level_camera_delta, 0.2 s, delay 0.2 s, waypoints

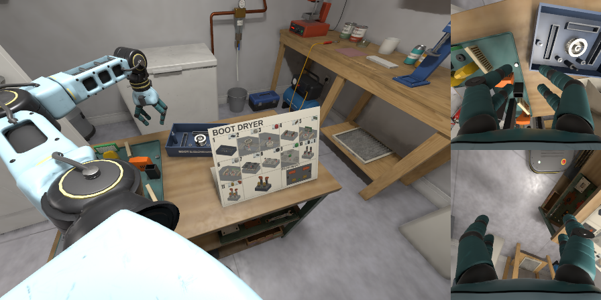R 415 289 -9, 0 100 0, -74 0 67, 112, tips 19 -66 131, 19 66 131, -19 66 131, -19 -66 131. L -285 408 533, 0 100 1, 99 0 10, 40, tips 19 28 131, 19 -29 131, -19 -29 132, -19 29 132. Base. Head 42 48. Camera 603, 0 75 67, 100 0 0

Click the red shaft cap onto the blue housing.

R501500499500500500500 L410500470500484500481t500495499i500509498m500509498r500490498 B500500500
